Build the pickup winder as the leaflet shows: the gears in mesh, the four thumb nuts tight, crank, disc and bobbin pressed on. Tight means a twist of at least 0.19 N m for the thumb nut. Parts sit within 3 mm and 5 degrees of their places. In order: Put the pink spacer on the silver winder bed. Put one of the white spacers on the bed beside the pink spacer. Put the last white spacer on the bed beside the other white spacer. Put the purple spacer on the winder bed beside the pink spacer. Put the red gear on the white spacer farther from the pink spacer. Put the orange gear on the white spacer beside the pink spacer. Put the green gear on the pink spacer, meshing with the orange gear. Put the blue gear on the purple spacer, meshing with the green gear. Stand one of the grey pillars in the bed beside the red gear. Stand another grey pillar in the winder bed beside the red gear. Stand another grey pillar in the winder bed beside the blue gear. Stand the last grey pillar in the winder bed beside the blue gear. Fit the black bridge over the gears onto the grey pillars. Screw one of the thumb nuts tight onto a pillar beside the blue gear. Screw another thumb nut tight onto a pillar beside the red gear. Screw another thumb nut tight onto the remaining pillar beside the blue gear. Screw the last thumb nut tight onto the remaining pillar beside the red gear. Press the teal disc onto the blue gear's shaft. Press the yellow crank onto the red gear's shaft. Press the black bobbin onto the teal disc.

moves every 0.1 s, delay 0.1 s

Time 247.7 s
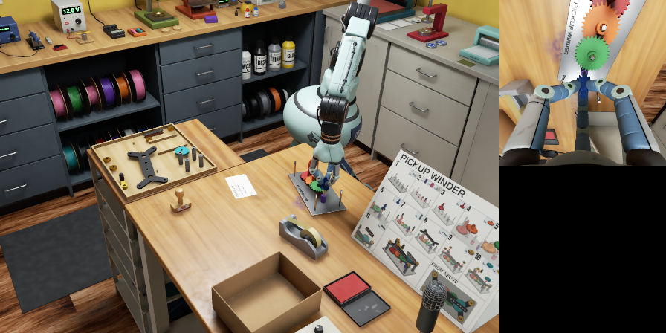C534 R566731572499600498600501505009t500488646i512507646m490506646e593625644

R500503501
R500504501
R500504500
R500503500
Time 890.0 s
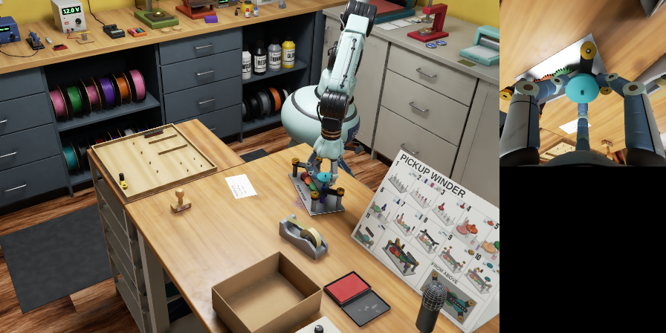C534 R566727571499600499431499428047t500468646i526515646m472516646e592624645

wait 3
R500501500i484491493m517492493
R500502501
R499504501
R499505501
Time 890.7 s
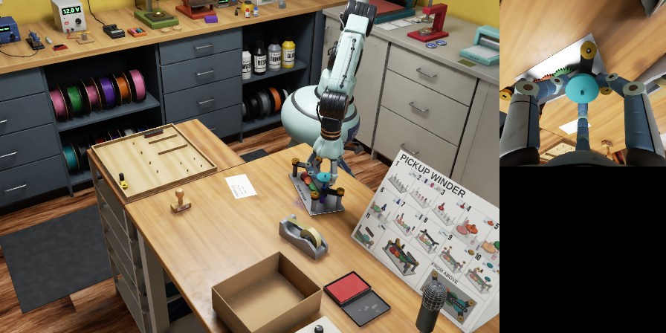C534 R566727572499600499431499428046t500468646i526515646m472516646e591624645

R499505501
R500504500
R500503500
hold
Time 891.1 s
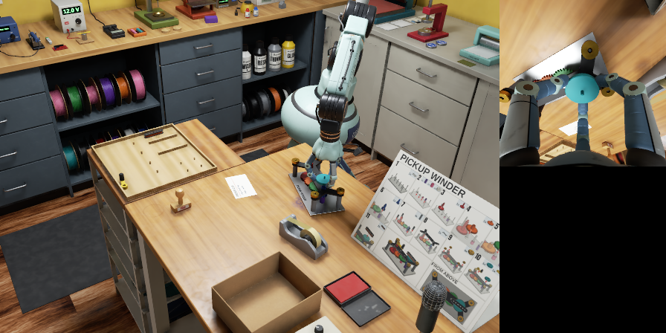C534 R565729572499600499431499428046t500468646i526515646m472516646e591625644

hold
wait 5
R500501501
R500502501
R500503500
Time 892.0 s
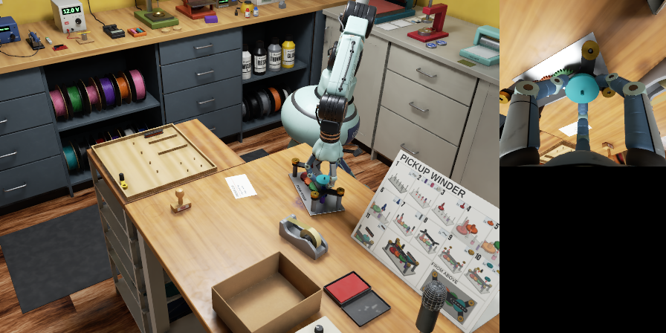C534 R565730572499600499431499428046t500468646i526515646m472516646e591625644

R500503500
R500503500
R500503500
R500503500i483492493m516491494
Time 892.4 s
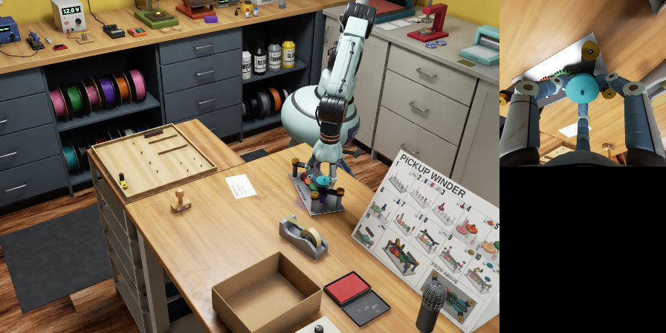C534 R565731572499600499431499428047t500468646i526515646m473517646e591625644

R500502500
R500502500
R500502500
R500502500
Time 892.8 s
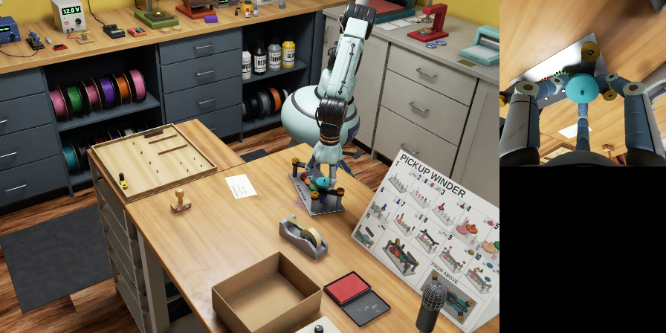C534 R565732572499600499431499428047t500468646i526515646m472516646e591626644

hold
R500501500
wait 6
R500501501
R500502501
R500503501
